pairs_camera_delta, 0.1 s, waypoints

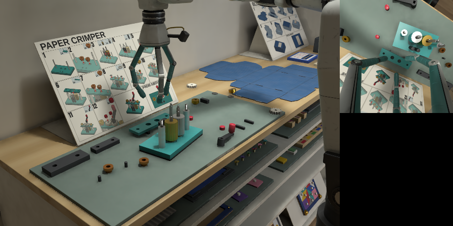R -39 -51 1043, 1 92 39, -70 29 -65, 60, tips 0 -36 200, 31 18 199, -31 18 199. Base. Camera 485, -1 -92 -40

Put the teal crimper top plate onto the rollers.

position x=-1 y=+37 z=+36 rotation rx=+0.5 ry=-2.0 rz=-0.8 grip=-1 thumb thumb_x=+0 thumb_y=+0 thumb_z=+0 index index_x=+0 index_y=+0 index_z=+0 middle middle_x=+0 middle_y=+0 middle_z=+0 | base forward=+0 left=+0 turn_left=+0.0
